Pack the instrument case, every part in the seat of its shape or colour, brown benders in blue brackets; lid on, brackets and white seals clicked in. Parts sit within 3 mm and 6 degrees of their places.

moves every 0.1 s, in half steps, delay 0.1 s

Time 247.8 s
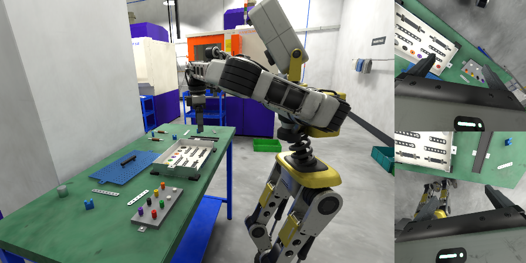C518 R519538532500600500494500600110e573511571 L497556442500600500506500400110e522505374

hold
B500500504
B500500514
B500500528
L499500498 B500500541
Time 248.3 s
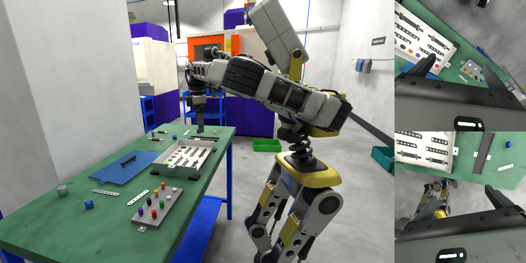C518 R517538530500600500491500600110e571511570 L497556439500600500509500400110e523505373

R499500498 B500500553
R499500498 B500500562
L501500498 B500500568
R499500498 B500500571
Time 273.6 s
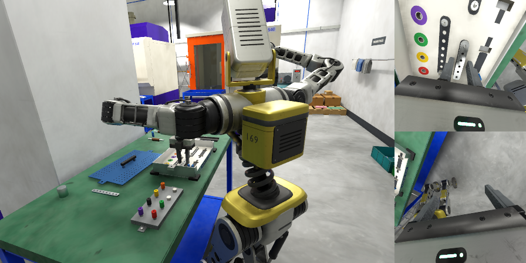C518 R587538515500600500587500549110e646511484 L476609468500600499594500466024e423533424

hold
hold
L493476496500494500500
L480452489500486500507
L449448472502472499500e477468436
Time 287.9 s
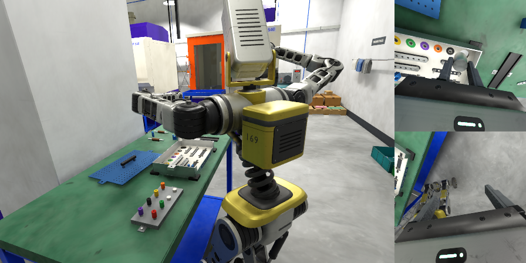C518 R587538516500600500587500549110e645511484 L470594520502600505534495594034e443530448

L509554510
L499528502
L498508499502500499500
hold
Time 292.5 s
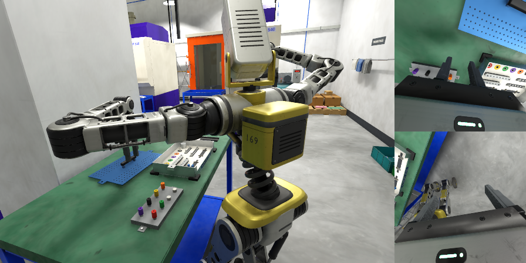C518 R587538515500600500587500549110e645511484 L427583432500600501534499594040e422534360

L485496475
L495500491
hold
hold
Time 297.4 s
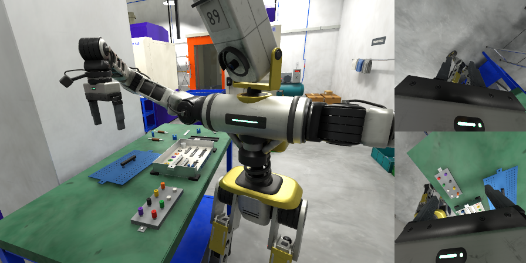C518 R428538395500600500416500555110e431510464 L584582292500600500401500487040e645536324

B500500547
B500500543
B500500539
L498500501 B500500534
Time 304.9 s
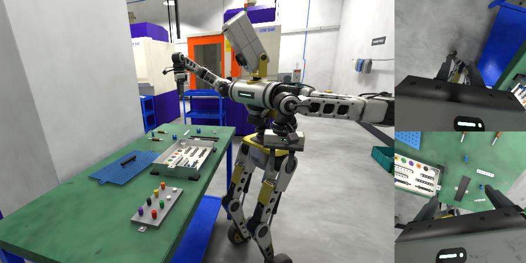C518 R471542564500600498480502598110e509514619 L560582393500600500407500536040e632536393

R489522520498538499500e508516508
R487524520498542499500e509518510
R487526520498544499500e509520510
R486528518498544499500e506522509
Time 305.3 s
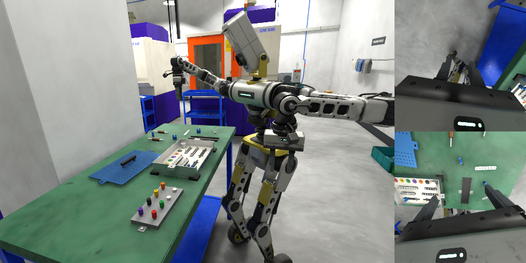C518 R468547568499600496511504599110e512518621 L560582393500600500407500536040e632536393

R486532516497546497500e504524507
R487534514497546497500e503520505
R487534512497546497500e503520505
R486536510499544496500e499524504
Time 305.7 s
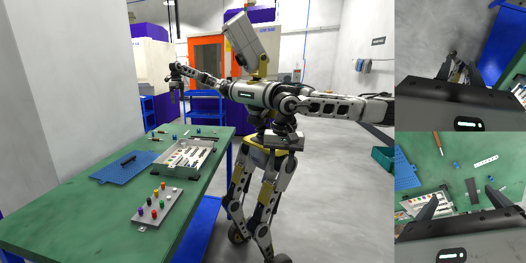C518 R465554572500600494545505589110e513522623 L560582393500600500407500536040e632536393

R488536507499544496500e497528503
R486536504499544496500e497526503
R488536501501542496500e492524500
R487534499501540496500e491518498
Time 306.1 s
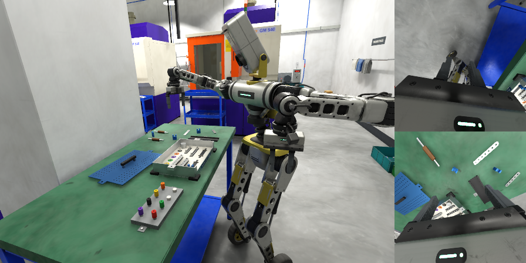C518 R462562573501600493572504569110e512528624 L560582393500600500407500536040e632536393

R487532497501538498500e489516499
R488530495501536498500e489514497
R490528492503534497500e486512495
R490528494504532499500e489510497
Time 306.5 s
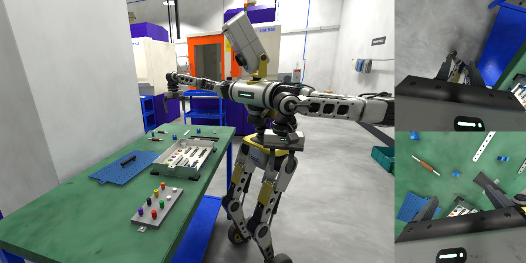C518 R459569572502600494589501545110e510532623 L560582393500600500407500536040e632536393

R488524495504530499500e491508498
R490520494504528499500e491506496
R490520494504524501500e490506494
R491518496504522501500e493506496
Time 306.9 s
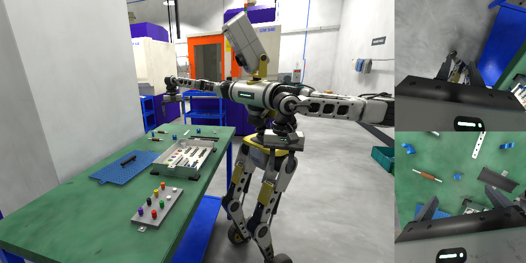C518 R457574571501600496597500524110e508534622 L560582393500600500407500536040e632537393

R493514498502520501500e493504496
R493510498502518501500
R495508497502514501500
R496508499502510499500
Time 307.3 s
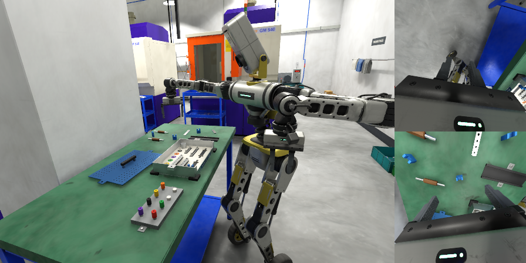C518 R455577570500600499600500510110e506535621 L560582393500600500407500536040e632537393

R498506499502508499500
R498504501
hold
R500500500
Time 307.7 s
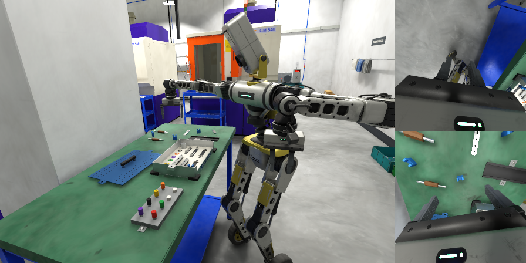C518 R455578570500600500600500505110e505535620 L560582393500600500407500536040e632537393

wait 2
R500522500500502500460
R500546500500502500460
R500560500500500500460
R500564500501500502470
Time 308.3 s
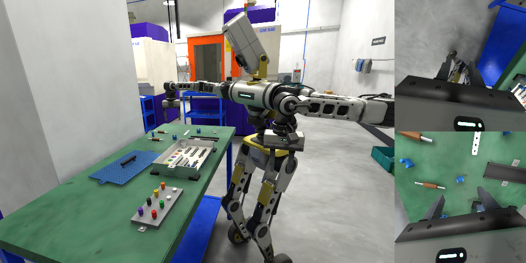C518 R455583570500600500600500504069e506535621 L560582393500600500407500536040e632537393

R500564500
R500562500
R500556500
R500546500
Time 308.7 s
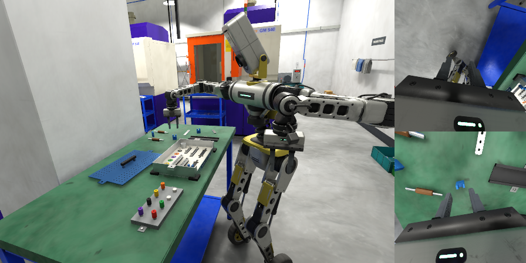C518 R455597570500600500600500504039e506536621 L560582393500600500407500536040e632537393

R500526500
hold
hold
hold
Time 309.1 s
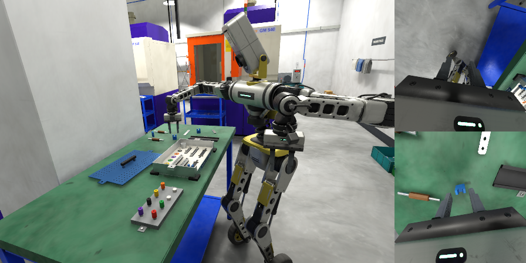C518 R455604570500600500600500504039e505537620 L560582393500600500407500536040e632537393

hold
R500516500
R500532500
R500534500501500498500
R500528500
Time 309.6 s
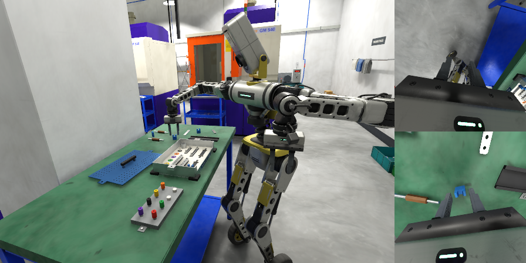C518 R455608570500600500600500504039e505537620 L560582393500600500407500536040e632537393

R500516500500500500500
hold
hold
R500500500500500500460
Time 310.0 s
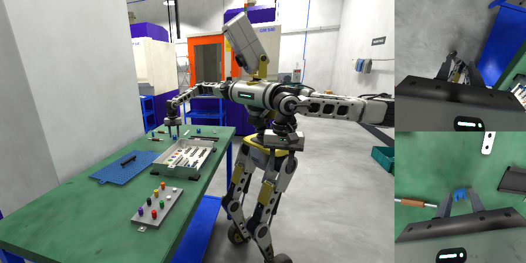C518 R455611570500600501600500504039e504538619 L560582393500600500407500536040e632537393

hold
hold
hold
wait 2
R501474496
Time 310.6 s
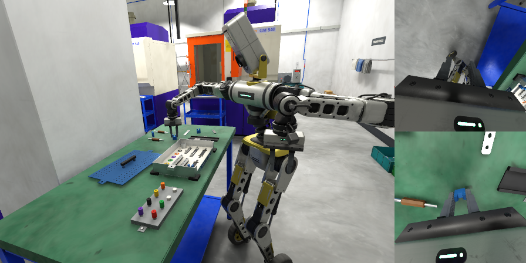C518 R455611570500600501600500504025e504538619 L560582393500600500407500536040e632537393

R503448489500502500500
R513430463502506499500
R524426436504508499500
R534444410504510499500
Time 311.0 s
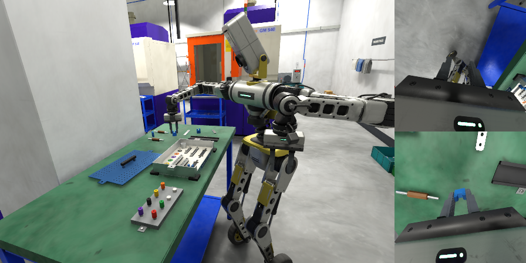C518 R456601566500600501600500502025e504537619 L560582393500600500407500536040e632537393

R538468395503512497500
R540486386503512497500e429528436
R541496383503512497500
R544500385503514497500
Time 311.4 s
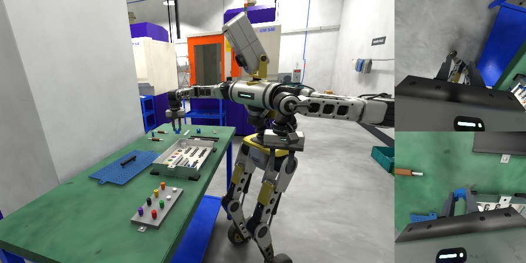C518 R464593544502600504600499493025e491543609 L560582393500600500407500536040e632537393

R544502387503516497500
R544500387503514497500
R544500385503514497500e452508389
R541500383501514498500e461492384
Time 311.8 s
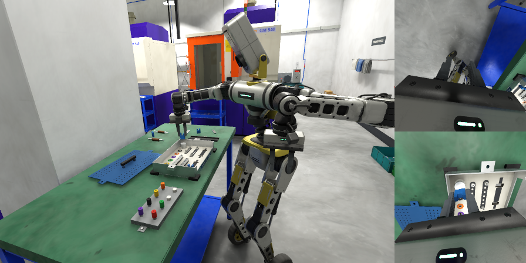C518 R474593519504600507598497483025e477549586 L560582393500600500407500536040e632537393

R542502385501514498500e471480384
R544506385501512498500e483482380
R542512387501512498500e496500383
R539530397501510498500
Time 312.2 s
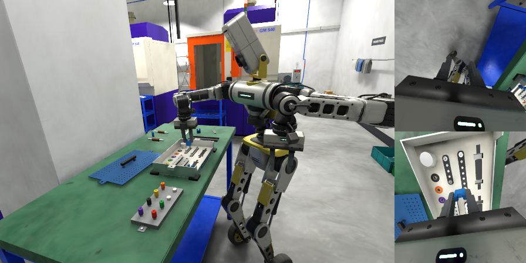C518 R483593493507599509596496473025e470546560 L560582393500600500407500536040e632537393

R535546412501508498500
R522550444499506498500
R508546475
R500528494
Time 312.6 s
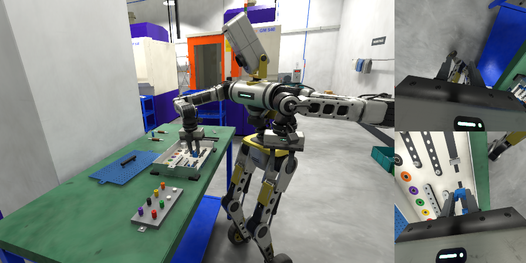C518 R490601475509599510594495466025e473551540 L560582393500600500407500536040e632537393

R500510500
hold
hold
R498504501
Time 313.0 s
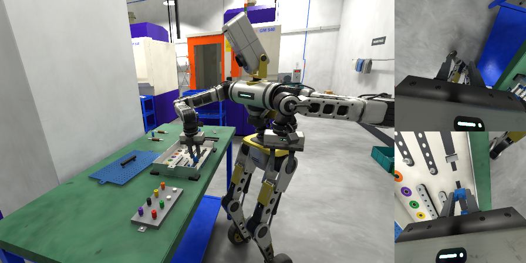C518 R491605474509599509594494466025e473553540 L560582393500600500407500536040e632537393

R498506501
R500506500
R500506500
R498504499
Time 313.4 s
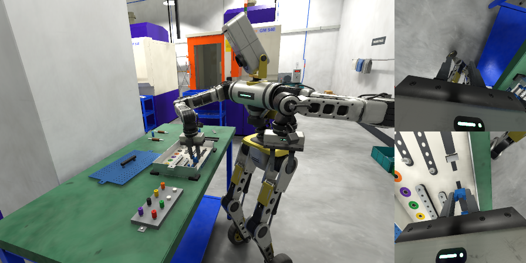C518 R490606474509599509594494466025e473553540 L560582393500600500407500536040e632537393

R496502499498502501500
R498506499495502505500
R500508500490500511500
R501512502489500511500
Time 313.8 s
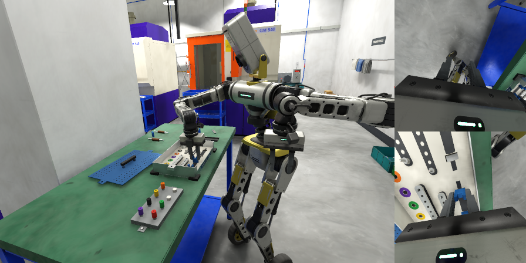C518 R490607474507600507594496466025e473553541 L560582393500600500407500536040e632537393

R501514502490500511500
R500518500493500506500
R500518500
hold
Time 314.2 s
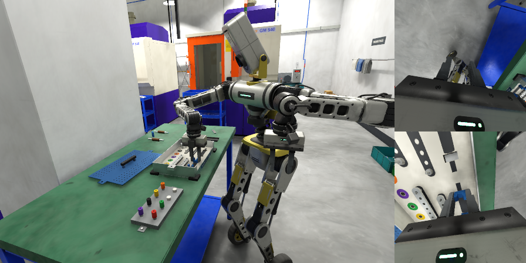C518 R491610474501600501594499466025e473555544 L560582393500600500407500536040e632537393

R498510501500500500500
hold
hold
R498504501
R498500501
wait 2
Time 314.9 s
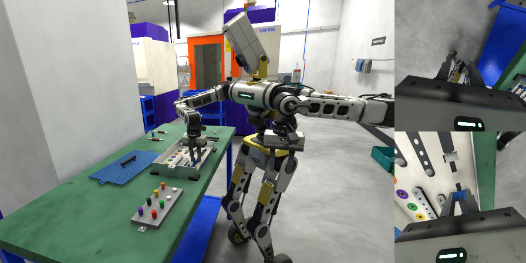C518 R491610474501600501594499466025e473555544 L560582393500600500407500536040e632537393

R498500501500500500514
R498500501500500500508
hold
hold
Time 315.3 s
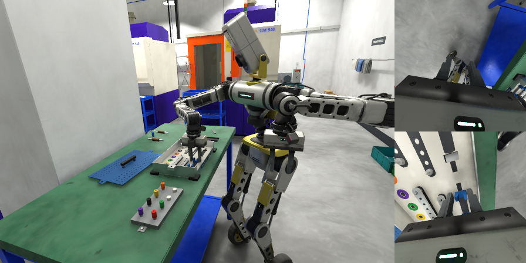C518 R490610474501600501594499466033e473555544 L560582393500600500407500536040e632537393

hold
hold
R499472504500498500500
R494444518500496500507
R481434553500494500500
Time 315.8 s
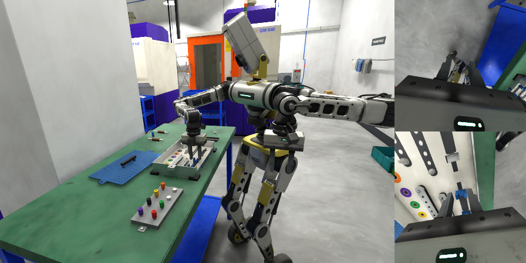C518 R490605475501600500594499467033e472554544 L560582393500600500407500536040e632537393

R470442589500490500500
R461462610500488500500
R458482621502486499500
R459494625502486499500
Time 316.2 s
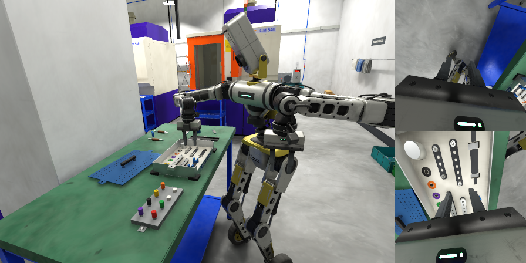C518 R483595495500600500597500474040e470547562 L560582393500600500407500536040e632537393

R461498624500484500500
R465500625500484500500
R472500628502484499500
R485500628502482499500
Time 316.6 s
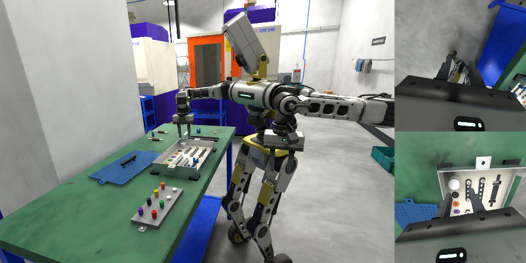C518 R475594523500600500599500486040e478544591 L560582393500600500407500536040e632537393

R497500629502482499500
R512500629500484500500
R524500628500484500500
R537500625502484499500
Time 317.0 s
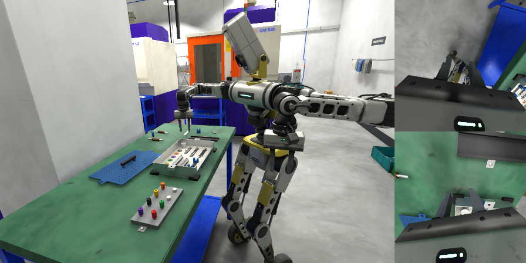C518 R476594551500600500600500499040e499538616 L560582393500600500407500536040e632537393

R547500622502484499500e642462559
R553500620500484500500e654464542
R556504617500486500500e655464523
R557516613502488499500e642470506
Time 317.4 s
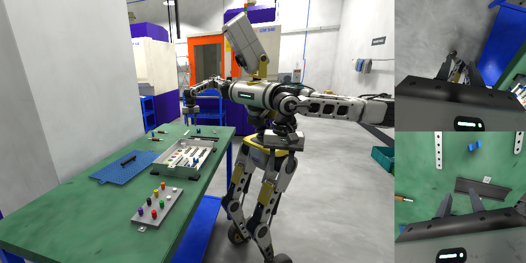C518 R486594578500600500599500511040e531529629 L560582393500600500407500536040e632537393

R550528601502490499500e616478494
R533538568500494500500
R516542535500496500500
R504526514
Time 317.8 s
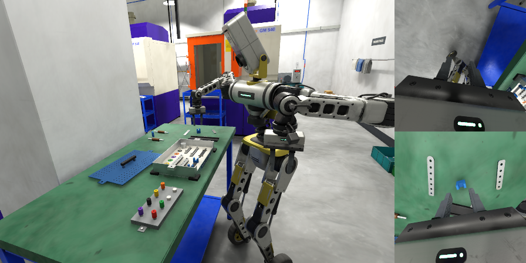C518 R496601596500600500599500517040e555524629 L560582393500600500407500536040e632537393

R501508504
R500500500502500499500
hold
R500502500
